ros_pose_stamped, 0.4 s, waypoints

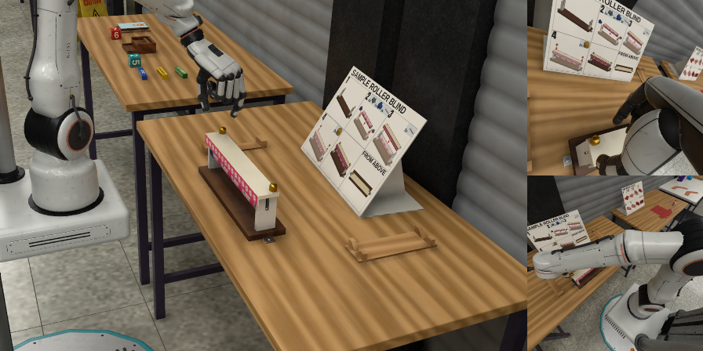R 508 168 200, -3 1 -100, 71 -70 -3, 38, tips 21 25 177, 21 108 178, 9 62 106, -14 57 94, -30 56 85. Base. Camera -97 -1379 879, 38 79 -47, 91 -41 5
pose: {position: {x: 0.5080, y: 0.1683, z: 0.1997}, orientation: {x: -0.922, y: -0.387, z: 0.012, w: 0.011}}
gripper: {position: 0.0381}
thumb: {thumb_x: 0.0214, thumb_y: 0.0253, thumb_z: 0.1766}
index: {index_x: 0.0213, index_y: 0.1076, index_z: 0.1779}
middle: {middle_x: 0.0091, middle_y: 0.0620, middle_z: 0.1057}
ring: {ring_x: -0.0139, ring_y: 0.0568, ring_z: 0.0942}
little: {little_x: -0.0299, little_y: 0.0557, little_z: 0.0846}
base: {forward: 0.0000, left: 0.0000, turn_left: 0.000}

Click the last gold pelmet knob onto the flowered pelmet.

pose: {position: {x: 0.4737, y: 0.1699, z: 0.2661}, orientation: {x: -0.922, y: -0.387, z: 0.014, w: 0.010}}
gripper: {position: 0.0379}
thumb: {thumb_x: 0.0213, thumb_y: 0.0253, thumb_z: 0.1760}
index: {index_x: 0.0212, index_y: 0.1075, index_z: 0.1778}
middle: {middle_x: 0.0091, middle_y: 0.0620, middle_z: 0.1058}
ring: {ring_x: -0.0139, ring_y: 0.0567, ring_z: 0.0942}
little: {little_x: -0.0306, little_y: 0.0558, little_z: 0.0842}
base: {forward: -0.0001, left: 0.0001, turn_left: 0.000}
